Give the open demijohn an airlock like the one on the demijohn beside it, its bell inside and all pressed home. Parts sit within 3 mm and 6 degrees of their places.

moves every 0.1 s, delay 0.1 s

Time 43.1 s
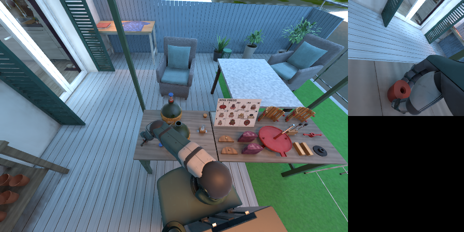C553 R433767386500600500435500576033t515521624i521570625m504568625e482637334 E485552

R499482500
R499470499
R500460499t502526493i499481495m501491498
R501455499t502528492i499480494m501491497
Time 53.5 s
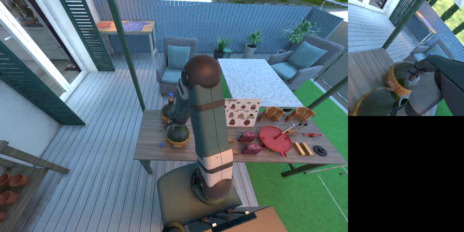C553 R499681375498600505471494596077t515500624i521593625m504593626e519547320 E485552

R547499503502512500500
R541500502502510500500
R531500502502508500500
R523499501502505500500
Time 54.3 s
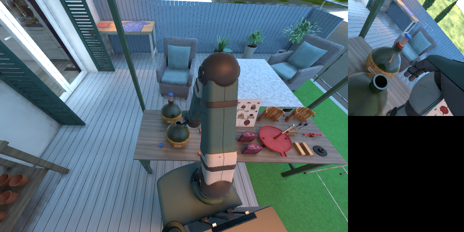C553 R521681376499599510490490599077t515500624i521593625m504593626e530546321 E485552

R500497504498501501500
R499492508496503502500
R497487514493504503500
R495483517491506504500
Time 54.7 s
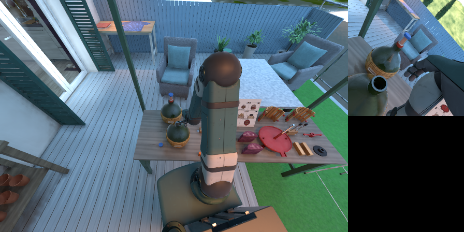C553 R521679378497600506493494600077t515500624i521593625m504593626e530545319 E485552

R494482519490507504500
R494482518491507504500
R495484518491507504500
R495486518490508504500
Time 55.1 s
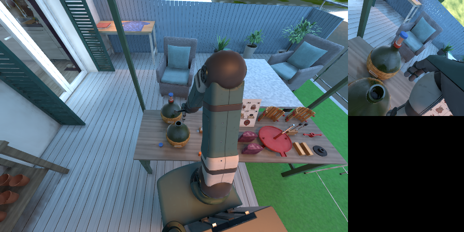C553 R518672385491599493502507600078t515500624i521593625m504593626e531542315 E485552

R495488518490508504500
R494491517490508503500
R493492516490508503500
R492493516490509503500
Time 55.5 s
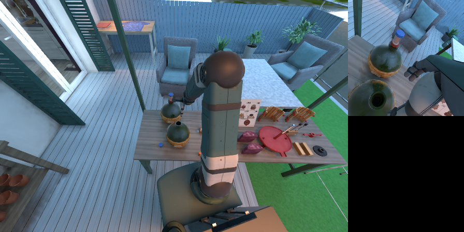C553 R516667392484597480513522597078t515500624i521593625m504593626e530543316 E485552

R492493516490509503500
R492493516490509502500
R491494515491509502500
R491495514491509502500
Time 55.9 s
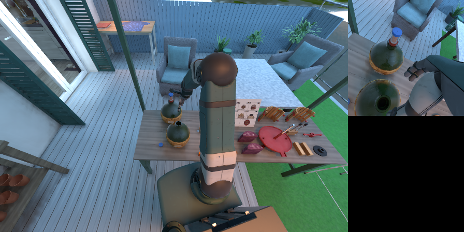C553 R513664397478593470523535591078t515500624i521593625m504593626e529546321 E485552

R491496513490509501500
R492497512490509501500
R493498511492509501500
R494499509493508500500
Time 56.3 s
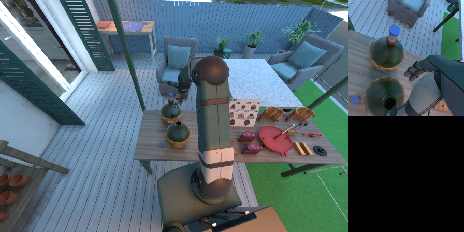C553 R509662402472587461533547581078t515500624i521593625m504593626e527551327 E485552

R495499506494506500500
R496500505496504500500
hold
hold
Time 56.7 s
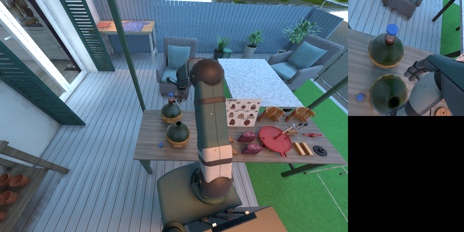C553 R506662405467584456541554573078t515500624i521593625m504593626e526555331 E485552

hold
R490500497500499500500
R479500494500498500500
R466500490501497501500
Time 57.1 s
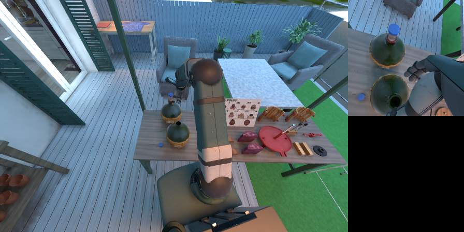C553 R503662405468584456540554574078t515500624i521593625m504593626e525555331 E485552

R458501488501496501500
R453502486501496501500
R453502486501496501500
R453502485501496501500
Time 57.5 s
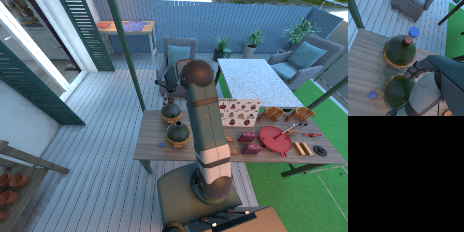C553 R489662401469584455536554576078t515500624i521593625m504593626e518555329 E485552

R454502484501496501500
R454504484501496501500
R454505484501497501500
R454505484501497501500
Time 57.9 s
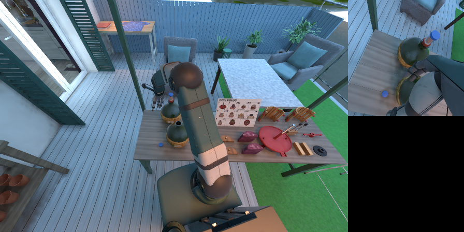C553 R468664394471584454530553579078t515500624i521593625m504593626e510555327 E485552

R454505483501497501500
R454506482501497501500
R455506482500498501500
R455507482500498502500
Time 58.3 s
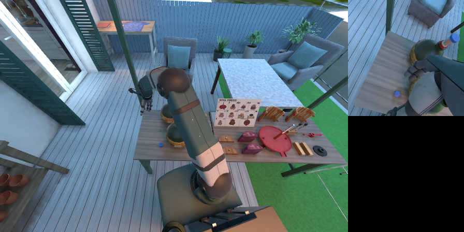C553 R449666387471584454526553581078t515500624i521593625m504593626e501558325 E485552

R456508481501498502500
R457510480501498502500
R457513479500498502500
R459515478
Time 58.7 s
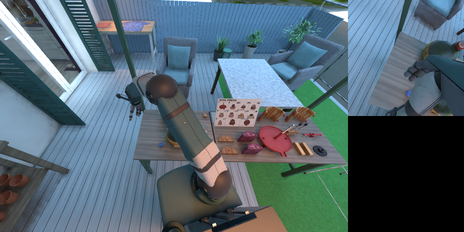C553 R433669380471584453522553582078t515500624i521593625m504593626e492562323 E485552

R461517476500499501500
R462518476500499502500
R462518476500499502500
R463521476500499502500
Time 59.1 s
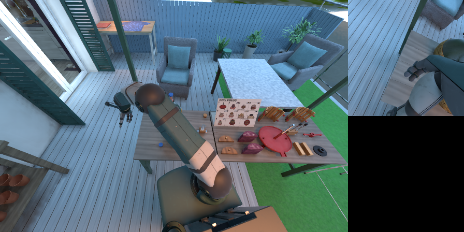C553 R414677370470583452519554582078t515500624i521593625m504593626e483569320 E485552

R463524475
R465525475500499502500
R467524475
R469524475500500502500
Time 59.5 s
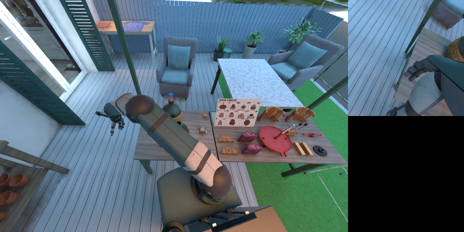C553 R401685361469582452517555582078t515500624i521593625m504593626e474578317 E485552

R470525474
R471526474499501502500
R472527475
R473527475500501502500
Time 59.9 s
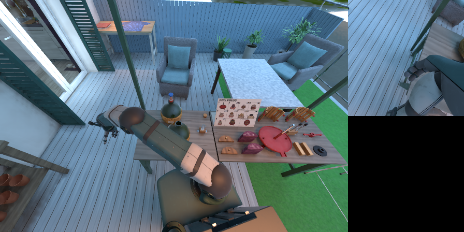C553 R387697349468581451517556581078t515500624i521593625m504593626e466588313 E485552

R474528475500501502500
R476531474499502502500
R478534474499502502500
R481536474499502502500
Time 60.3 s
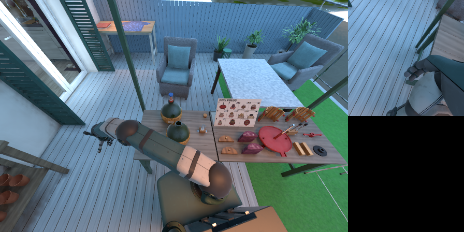C553 R376710339465580450517557580078t515500624i521593625m504593626e460601309 E485552

R483536475499502503500
R485534478
R487529481499502502500
R491522486
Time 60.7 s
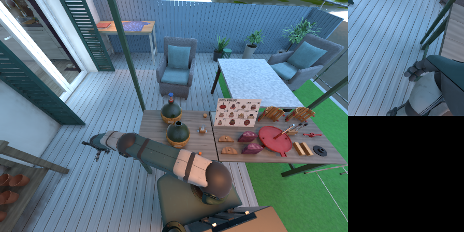C553 R369724329462578450517559579078t515500624i521593625m504593626e456617303 E485552

R494515490
R497508495500501501500
hold
hold
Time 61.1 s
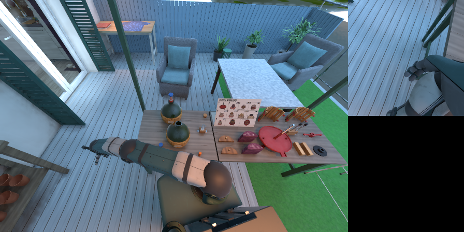C553 R366730326461578450518559579078t515500624i521593625m504593626e456627301 E485552

hold
E504500
E518500
E539501
E564501
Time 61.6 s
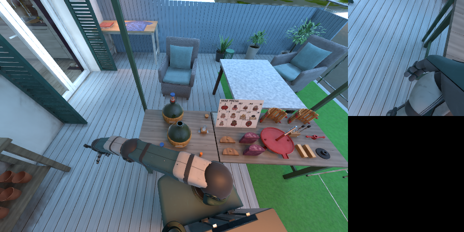C553 R370730330459577452521559578078t515500624i521593625m504593626e458626302 E487552

E590501
E614501
E635502
E653502
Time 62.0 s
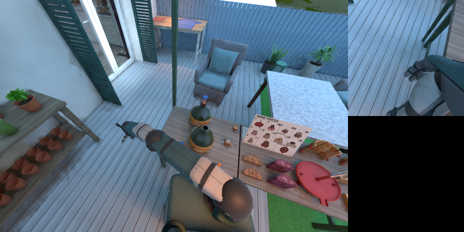C553 R415729371444577471548559565078t515500624i521593625m504593626e487626313 E509553

E668502
E678502
E685503
E687503
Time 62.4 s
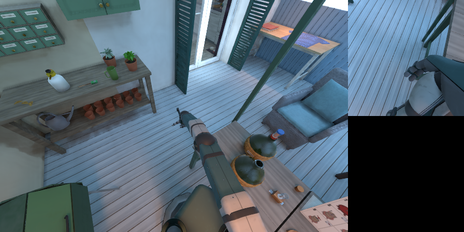C554 R525729394438577514578559519078t515500624i521593625m504593626e543626302 E549553

E683503
E676502
E664502
E649502
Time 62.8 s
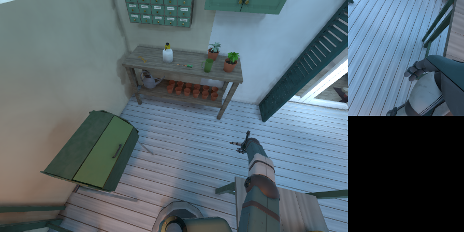C554 R631729331465577553570559459078t515500624i521593625m504593626e580626253 E593554

E629502
E606501
E581501
E554501
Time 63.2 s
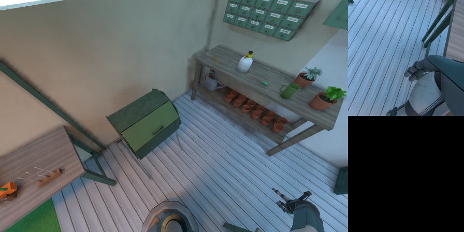C555 R664729250497577563539559429078t515500624i521593625m504593626e580626209 E624554

hold
hold
hold
hold
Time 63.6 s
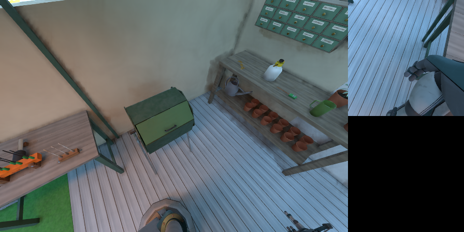C555 R665729227506577563529559425078t515500624i521593625m504593626e576626198 E632554

hold
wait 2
R497496500500497499500
R494493500499493498500
R491488500498489496500
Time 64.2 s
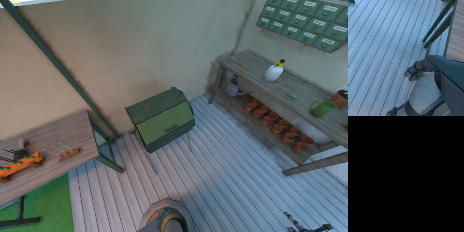C555 R664728227505578563531559425078t515500624i521593625m504593626e576624198 E632554

R488485500498487496500
R486483500497486496500
R485483500497485495500
R484482500496485495500
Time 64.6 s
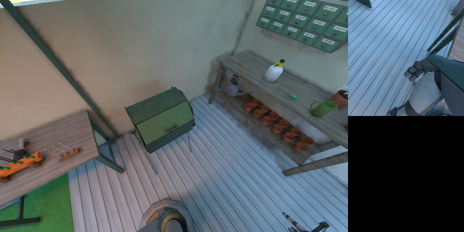C555 R659722227498580560548554430078t515500624i521593625m504593626e577611199 E632554

R485481501496485495500
R485481501496485496500
R486481501496485496500
R486482501496485495500
